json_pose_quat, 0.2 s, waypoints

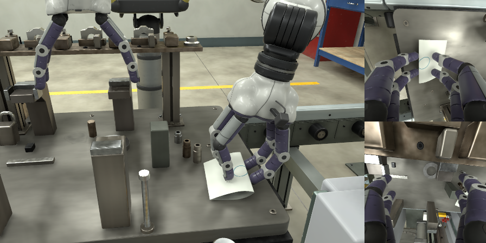R 720 -207 332, 0 0 -100, -7 100 0, 202, tips 29 -117 235, 29 116 235, -29 116 235, -29 -116 235. L 932 150 147, -2 -21 -98, -8 -97 21, 40, tips 30 32 235, 29 -33 235, -29 -33 235, -29 33 235. Camera 1518 -96 572, -88 15 -44, 17 99 0
{"right": {"position": [0.720, -0.207, 0.332], "rotation": [0.001, 0.037, -0.999, 0.000], "gripper": 0.202, "thumb": [0.029, -0.117, 0.235], "index": [0.029, 0.116, 0.235], "middle": [-0.029, 0.116, 0.235], "ring": [-0.029, -0.116, 0.235]}, "left": {"position": [0.932, 0.150, 0.147], "rotation": [0.107, 0.993, -0.043, -0.005], "gripper": 0.040, "thumb": [0.030, 0.032, 0.235], "index": [0.029, -0.033, 0.235], "middle": [-0.029, -0.033, 0.235], "ring": [-0.029, 0.033, 0.235]}}

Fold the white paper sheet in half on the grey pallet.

{"right": {"rotation": [0.000, 0.037, -0.999, 0.000]}, "left": {"position": [0.933, 0.153, 0.148], "rotation": [0.077, 0.996, -0.043, -0.004]}}
